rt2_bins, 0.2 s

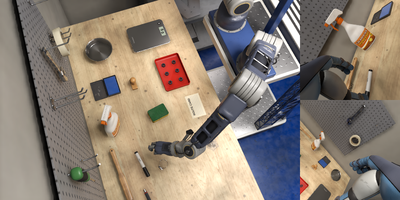R 450 -105 686, 0 0 -100, 100 0 0, 81, tips 13 -10 103, 18 89 104, 3 90 105, -11 90 102. L 746 361 159, 17 -2 -99, -85 50 -16, 56, tips 12 -5 105, 20 -74 105, 6 -74 105, -8 -34 55. Camera 850 623 1503, -10 -35 -93, -95 32 -2

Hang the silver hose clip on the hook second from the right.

0 128 128 128 128 128 128 0 128 128 128 128 128 128 128 128 128 128 128 128 127 143 105 131 147 125 72 128 128 128 128 128 128 128 128 128 128 128 128
